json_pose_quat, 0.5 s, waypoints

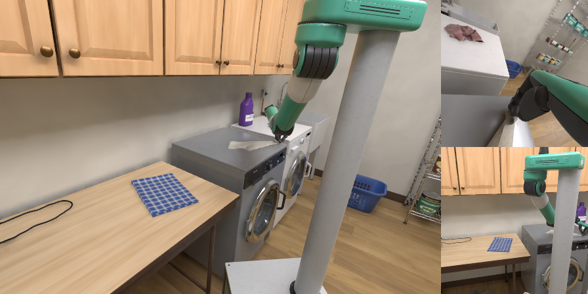R -178 -729 884, -4 -13 -99, -96 -27 7, 0, tips 20 52 153, 30 60 154, 4 60 154. Camera 517 780 1393, -17 -92 -35, -99 15 8
{"arm": {"position": [-0.178, -0.729, 0.884], "rotation": [0.064, 0.796, -0.602, 0.023], "gripper": 0.000, "thumb": [0.020, 0.052, 0.153], "index": [0.030, 0.060, 0.154], "middle": [0.004, 0.060, 0.154]}}

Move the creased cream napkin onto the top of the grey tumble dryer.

{"arm": {"position": [-0.260, -0.731, 0.882], "rotation": [0.067, 0.792, -0.607, 0.016], "thumb": [0.026, 0.085, 0.138], "index": [0.028, 0.038, 0.144], "middle": [0.007, 0.050, 0.148]}}
